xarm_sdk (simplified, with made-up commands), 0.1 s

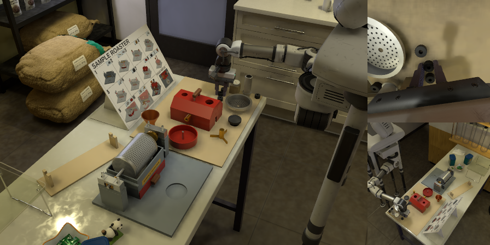R 696 -262 22, 0 0 -100, 97 26 0, 24. Base. Camera 73 991 947, 43 -66 -62, -84 -55 0
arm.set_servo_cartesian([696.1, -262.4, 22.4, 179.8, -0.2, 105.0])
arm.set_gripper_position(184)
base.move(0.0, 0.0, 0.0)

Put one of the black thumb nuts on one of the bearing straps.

arm.set_servo_cartesian([696.1, -262.4, 29.4, 179.8, -0.2, 104.9])
arm.set_gripper_position(0)
base.move(0.2, 0.0, 0.0)
